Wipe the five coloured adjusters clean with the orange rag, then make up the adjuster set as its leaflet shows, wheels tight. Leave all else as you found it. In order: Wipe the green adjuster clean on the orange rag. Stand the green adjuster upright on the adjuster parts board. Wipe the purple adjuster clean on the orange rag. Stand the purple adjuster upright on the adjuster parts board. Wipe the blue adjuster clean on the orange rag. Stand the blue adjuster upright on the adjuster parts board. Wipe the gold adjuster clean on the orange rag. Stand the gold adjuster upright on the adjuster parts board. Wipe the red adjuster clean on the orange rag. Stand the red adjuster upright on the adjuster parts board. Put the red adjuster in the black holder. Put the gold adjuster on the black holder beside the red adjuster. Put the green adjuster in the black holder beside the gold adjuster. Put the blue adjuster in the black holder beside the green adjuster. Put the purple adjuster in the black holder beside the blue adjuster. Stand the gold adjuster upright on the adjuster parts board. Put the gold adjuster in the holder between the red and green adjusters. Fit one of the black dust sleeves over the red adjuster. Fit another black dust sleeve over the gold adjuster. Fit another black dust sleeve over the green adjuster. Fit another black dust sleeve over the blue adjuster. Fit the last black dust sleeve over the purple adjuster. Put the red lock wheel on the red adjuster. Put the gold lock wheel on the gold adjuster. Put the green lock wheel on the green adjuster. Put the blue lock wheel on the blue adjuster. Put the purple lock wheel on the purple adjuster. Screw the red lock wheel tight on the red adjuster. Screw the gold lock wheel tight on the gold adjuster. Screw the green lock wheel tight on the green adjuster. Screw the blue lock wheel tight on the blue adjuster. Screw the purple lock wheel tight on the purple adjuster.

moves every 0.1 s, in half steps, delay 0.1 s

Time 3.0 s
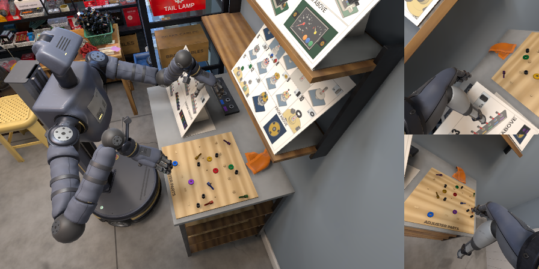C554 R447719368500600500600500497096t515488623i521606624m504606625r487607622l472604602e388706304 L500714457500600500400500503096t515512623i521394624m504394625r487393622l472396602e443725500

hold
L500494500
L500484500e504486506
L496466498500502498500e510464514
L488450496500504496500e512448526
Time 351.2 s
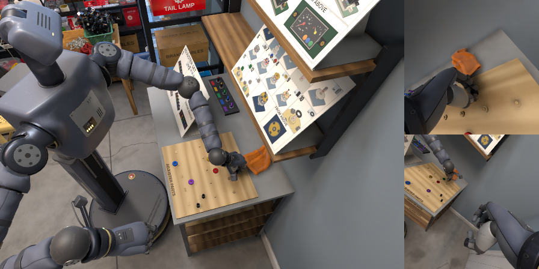C554 R451687290500600500593500538011t517528607i517566608m506543574r490540566l479539560e359665256 L534767386500600500412500452006t515463625i524442626m506443625r490460562l479461556e479684440

L500482504r500500497l500499498e507484505
L501466509500498500500t501489497r500500497l501499498
L502448522500494500500l500499498
L504436542501488503500r500499498l500499498
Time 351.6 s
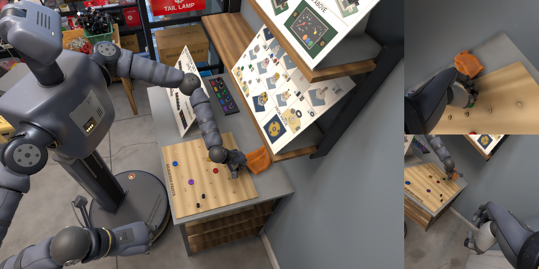C554 R451687290500600500593500538011t517528607i517566608m506543574r490540566l479539560e358665256 L534761388500600500413500451006t515463625i524442626m506443625r490460559l479460553e481680444

L509436567501482503500t501488496m500505498r500499498
L512450590499474502500t501487496i499508497l500499499e506466566
L514470607500470500500m500506498r499499499l500499499
L513488622502468501500
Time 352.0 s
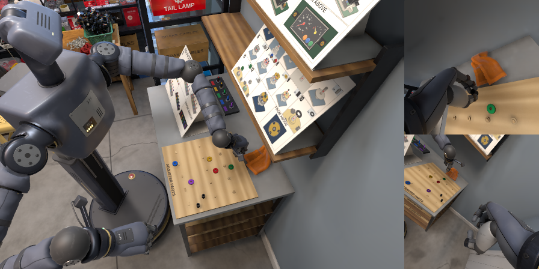C554 R451687290500600500593500538011t517528607i517566608m506543574r490540566l479539560e359665256 L536750406500600500423500436005t515463625i525443626m506443625r490459557l478459552e481674457

L511496628501466503500r500499499
L508498629499466502500e482488572
L502498629500468500500e478486573
L495498628502468501500t502487496r499498499e474488569
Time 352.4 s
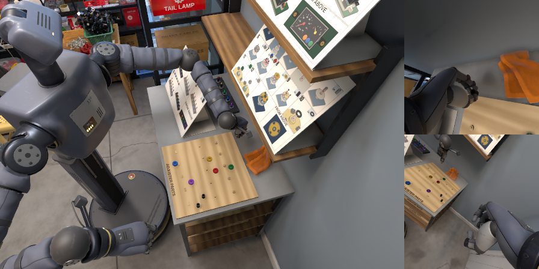C554 R451687290500600500593500538011t517528607i517566608m506543574r490540566l479539560e358665256 L538749433499600500441499420005t515463625i525443626m506443625r490458556l478458551e477672473

L487498627502468501500e470486570
L483498628502470501500
L481498627501472498500
L478498624501474498500
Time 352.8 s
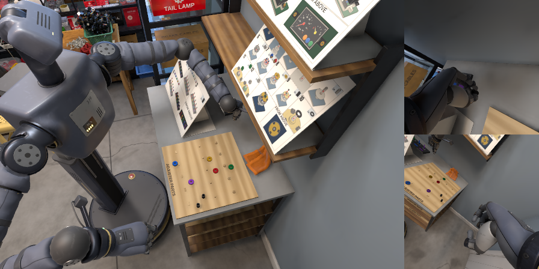C554 R451687290500600500593500538011t517528607i517566608m506543574r490540566l479539560e358665256 L534749460500600500460500408005t515463625i525443626m506443625r489457556l478458551e470669488

L476498623503474499500
L473498624503476499500
L469500625503478497500e454482556
L470498623503478497500e459480547
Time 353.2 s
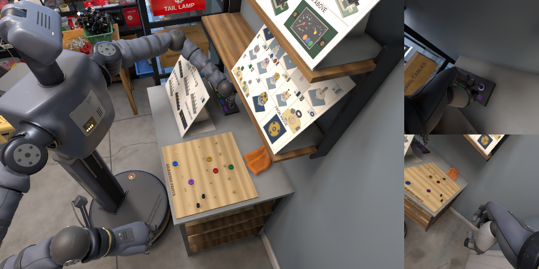C554 R451687290500600500593500538011t517528607i517566608m506543574r490540566l479539560e358665256 L529749487501600502477502403005t515463625i525443626m506443625r489457556l478458551e461667501

L476502619503476499500e463486537
L486510612502474501500e478496520
L495518594501476503500
L501520566499480504500
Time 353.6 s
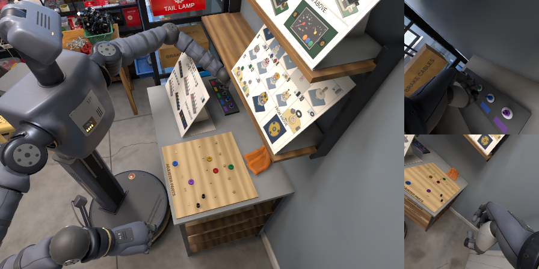C554 R451686290500600500593500538011t517528607i517566608m506543574r490540566l479539560e358665256 L525751511500600503495503400005t515463625i525443626m506443625r489457556l478458551e456665506

L503518539499488504500
L502510518499494502500
hold
L498500499501500498500
